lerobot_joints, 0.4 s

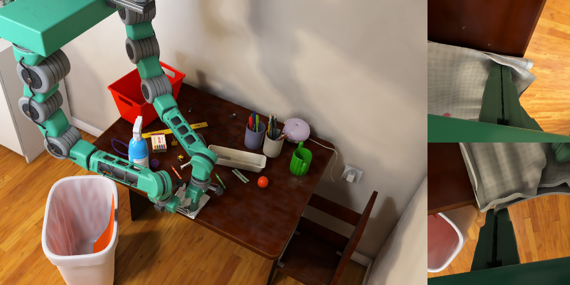R joints -6 -17 25 83 162 109 61, 388 -126 744, 0 29 -96, 100 0 0, 2. L joints -29 15 18 54 162 97 -1, 467 -79 749, 0 -23 -97, 0 -97 23, 0. Torso joints 412. Base. Camera 963 -1022 2184, -30 64 -70, 87 49 7
{"right_j1.pos": -5.7, "right_j2.pos": -17.0, "right_j3.pos": 24.8, "right_j4.pos": 83.4, "right_j5.pos": 162.1, "right_j6.pos": 108.5, "right_j7.pos": 60.9, "right_grip.pos": 2, "left_j1.pos": -29.2, "left_j2.pos": 15.0, "left_j3.pos": 17.6, "left_j4.pos": 54.4, "left_j5.pos": 162.1, "left_j6.pos": 96.9, "left_j7.pos": -1.2, "left_grip.pos": 0, "t1.pos": 411.6, "forward.pos": 0.0, "left.pos": 0.0, "turn_left.pos": 0.0}

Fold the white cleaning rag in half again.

{"right_j1.pos": -5.9, "right_j2.pos": -17.9, "right_j3.pos": 24.9, "right_j4.pos": 84.3, "right_j5.pos": 162.1, "right_j6.pos": 108.5, "right_j7.pos": 61.0, "right_grip.pos": 0, "left_j1.pos": -28.9, "left_j2.pos": 16.4, "left_j3.pos": 16.9, "left_j4.pos": 53.0, "left_j5.pos": 162.5, "left_j6.pos": 96.1, "left_j7.pos": -1.3, "left_grip.pos": 0, "t1.pos": 411.4, "forward.pos": 0.0, "left.pos": -0.1, "turn_left.pos": 0.0}
